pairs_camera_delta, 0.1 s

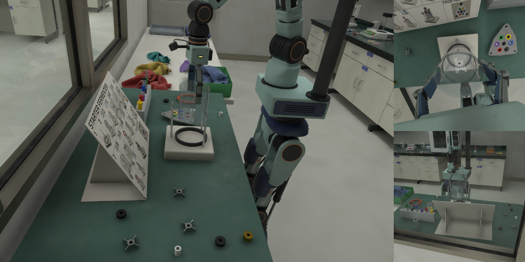R -11 -136 1058, -7 86 50, -21 -51 84, 109. Base. Camera 642, 8 -86 -50

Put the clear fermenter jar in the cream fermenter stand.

position x=-3 y=+30 z=+14 rotation rx=-0.1 ry=-0.1 rz=+0.1 grip=-13
